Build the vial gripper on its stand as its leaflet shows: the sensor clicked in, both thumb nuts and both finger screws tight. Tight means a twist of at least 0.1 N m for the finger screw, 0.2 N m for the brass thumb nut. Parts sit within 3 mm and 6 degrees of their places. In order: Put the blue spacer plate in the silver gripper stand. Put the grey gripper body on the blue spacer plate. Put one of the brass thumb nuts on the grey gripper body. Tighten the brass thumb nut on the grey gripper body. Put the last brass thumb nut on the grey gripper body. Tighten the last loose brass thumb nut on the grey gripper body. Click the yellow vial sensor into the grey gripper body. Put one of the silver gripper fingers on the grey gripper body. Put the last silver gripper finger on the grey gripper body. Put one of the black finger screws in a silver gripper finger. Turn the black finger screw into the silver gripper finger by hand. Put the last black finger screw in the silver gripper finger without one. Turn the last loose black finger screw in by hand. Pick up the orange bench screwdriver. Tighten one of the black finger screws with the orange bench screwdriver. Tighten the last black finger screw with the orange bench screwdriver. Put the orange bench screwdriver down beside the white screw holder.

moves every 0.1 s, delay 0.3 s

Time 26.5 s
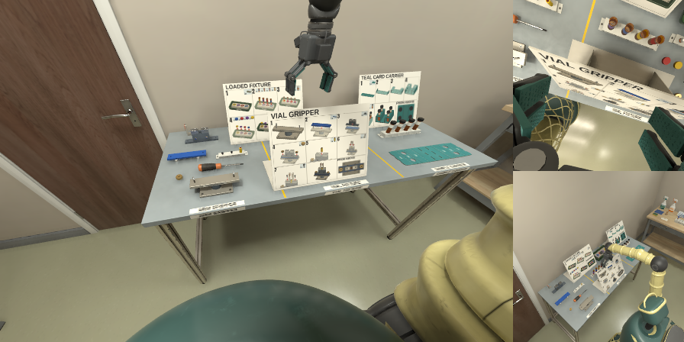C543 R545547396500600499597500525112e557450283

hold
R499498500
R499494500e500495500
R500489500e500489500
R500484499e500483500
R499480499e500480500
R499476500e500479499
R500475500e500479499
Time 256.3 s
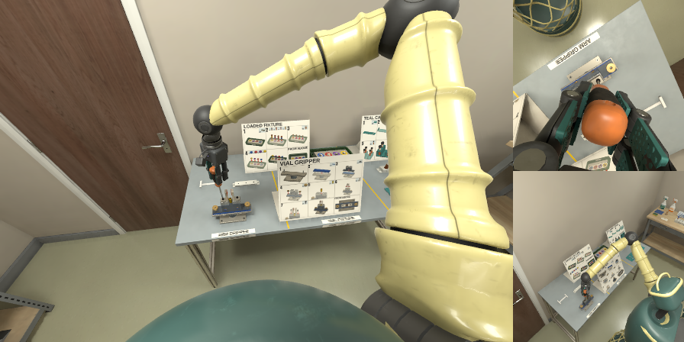C543 R466615367497600502426497567030e574502354

R500492500500501500500
R501484498499500500500
R506476487499496501500
R513478472499492502500e524494491
R521487464499490501500e528496490
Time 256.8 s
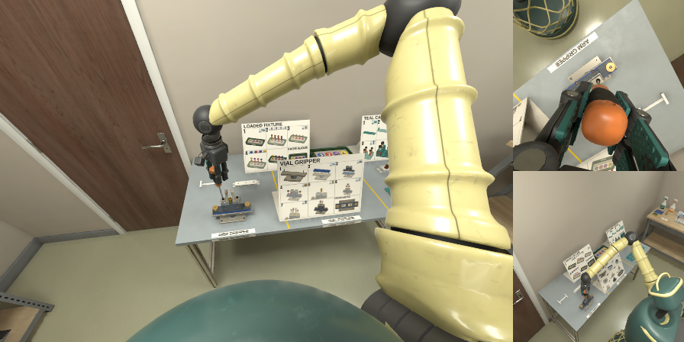C543 R467614367497600502428497570030e574500353

R527497467499490500500e529499491
R528501493499490500500e531507496
R526502521499490500500e529515501
R516503537500491499500e518518507
R505504539501492499500
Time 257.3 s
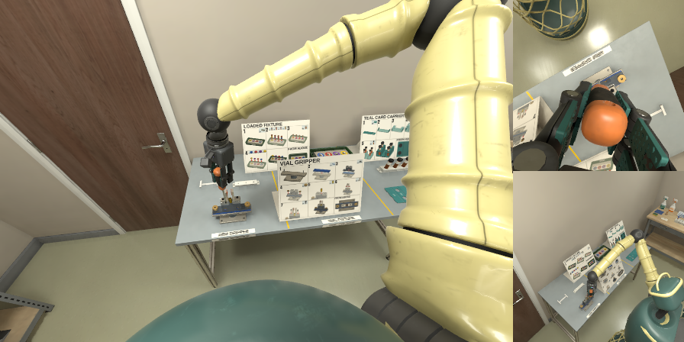C543 R475606354496600500420496559030e586497347

R498508528501495499500
R496513514
R497513505
R499510502
hold
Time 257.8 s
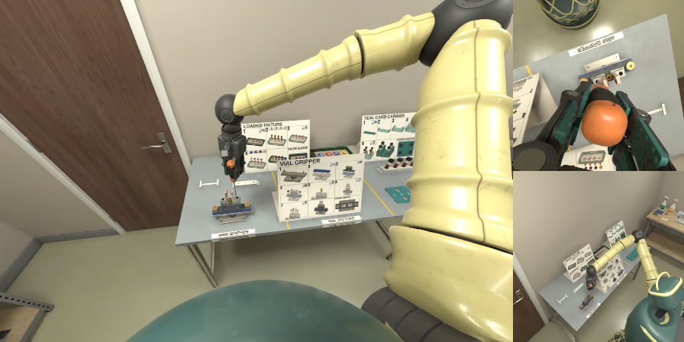C543 R482609369496600499412497547030e594505350

R500501500
hold
hold
R501501499
R503503498
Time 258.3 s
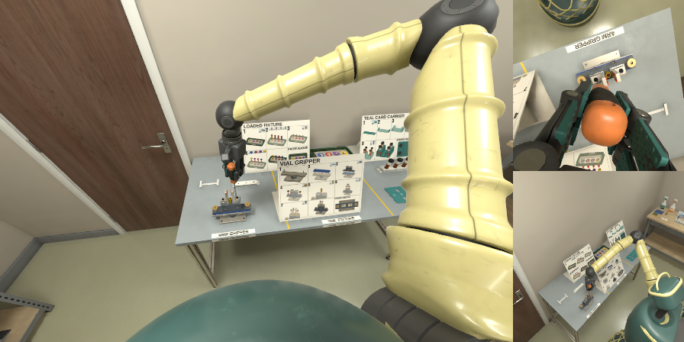C543 R482613370496600500412497547030e592506352

R503504497
R502505498
hold
R500505499
R500506500498503499500
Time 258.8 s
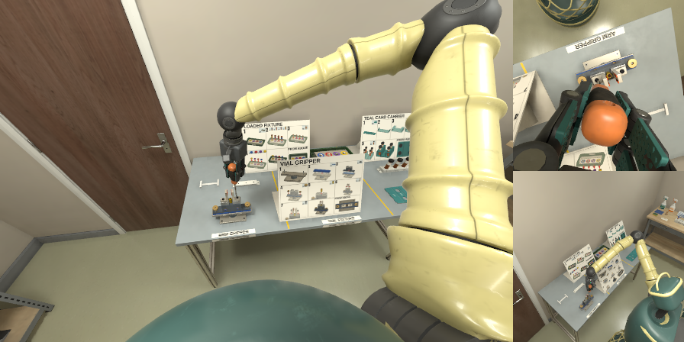C543 R482614370496600500412496547030e593507352

R501506501498510499500
R502505501498519499500
R501505500499527499500
R501505500499533499500
R500506500498535498500
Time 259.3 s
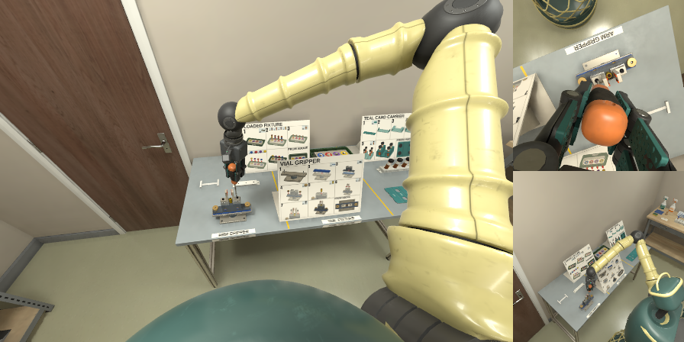C543 R483614370495600500413496550030e593506352

R500506500498536498500
R501505500498536499500
R501505499498536499500
R501506499498536499500
R500506499497536498500
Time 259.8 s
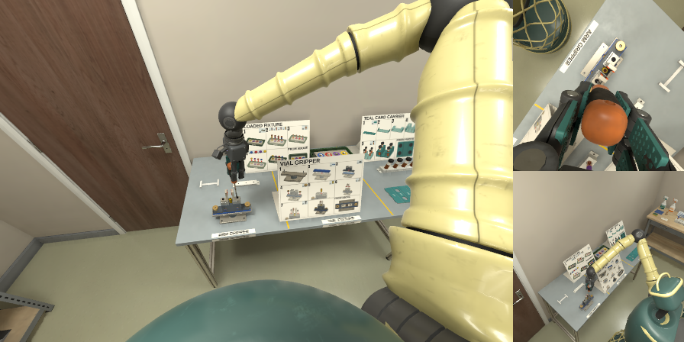C543 R483614371495600500458498591030e588497347

R500505499497536498500
R501505499497535498500
R501506499497535499500
R501506499497536499500
R500505498497536499500
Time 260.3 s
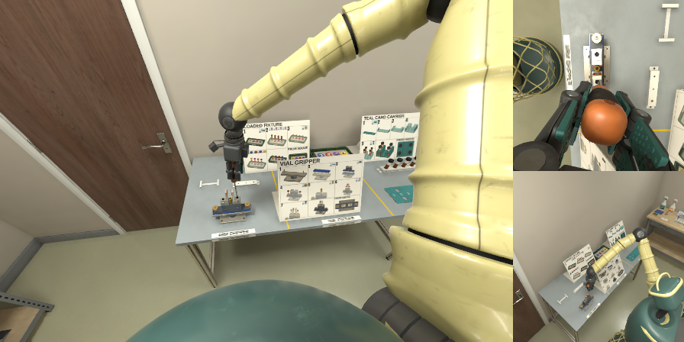C543 R483614371495600501523501597030e579487340

R500505498497536498500
R500505498497536498500
R500506498497536499500
R500505498497536499500
R500505499497535500500
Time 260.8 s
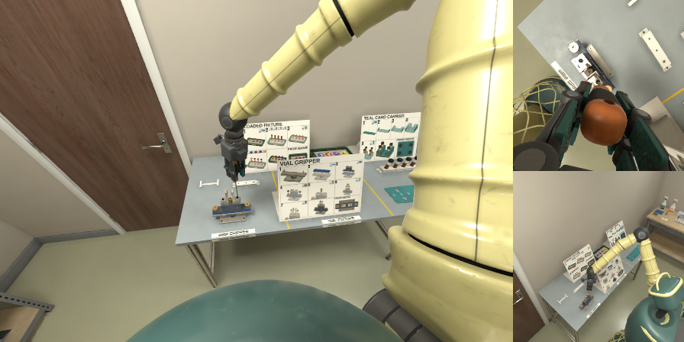C543 R483614371495600501578503563030e567476332

R500505499497535500500
R499506499497536500500
R499505498497536500500
R499505498497536500500
R499505499497535500500
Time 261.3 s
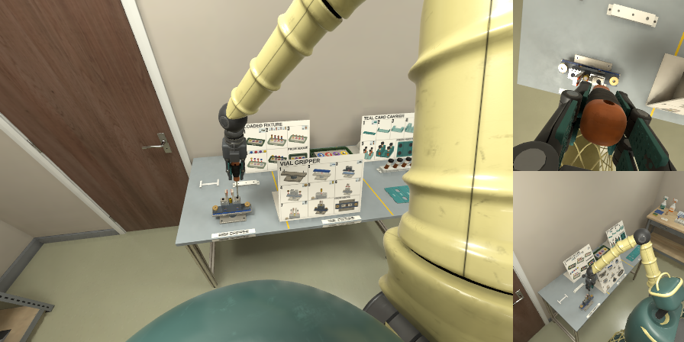C543 R483614371495600501600505502030e553469322

R499505499497536500500
R499505499498536500500
R499505499498535500500
R499505499498535500500
R500505499498529500500
